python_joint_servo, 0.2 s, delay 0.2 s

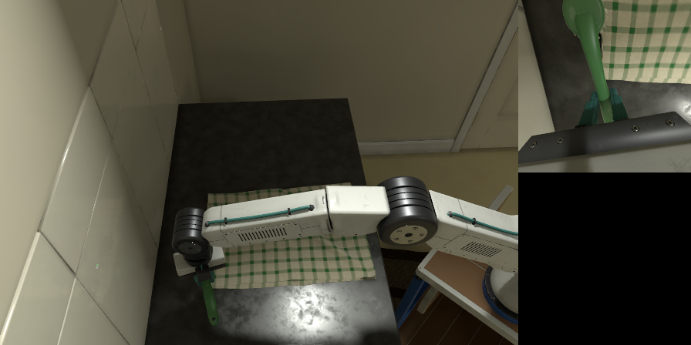R joints 46 56 48 0 76 -108, 791 -616 75, 0 0 -100, -88 48 0, 20. Camera 1033 -153 1096, -44 -46 -77, -69 72 -3
arm.servo_j([0.812, 0.983, 0.838, -0.001, 1.320, -1.879])
arm.gripper.move(0.020)

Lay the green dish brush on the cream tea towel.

arm.servo_j([0.858, 0.872, 1.037, -0.002, 1.235, -1.999])
arm.gripper.move(0.013)
